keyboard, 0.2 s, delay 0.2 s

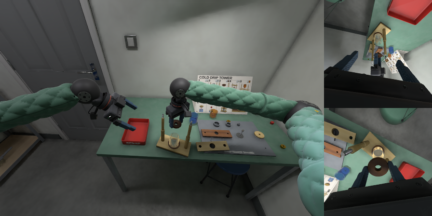R 76 478 453, 0 100 0, -82 0 -57, 56. L -127 385 400, 64 75 17, -9 -15 99, 109. Base. Camera 688, 0 64 77, 100 0 0

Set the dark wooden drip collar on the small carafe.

R> f23 s1 x6
